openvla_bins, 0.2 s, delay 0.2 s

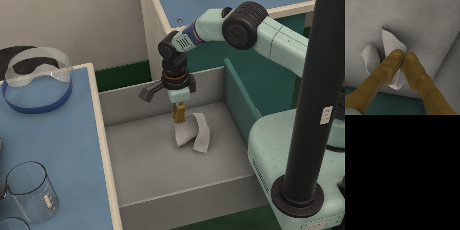R 17 3 1140, 7 70 71, -23 -68 70, 1. Camera 889, -7 -70 -71

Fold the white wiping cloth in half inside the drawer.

126 123 118 128 128 127 9
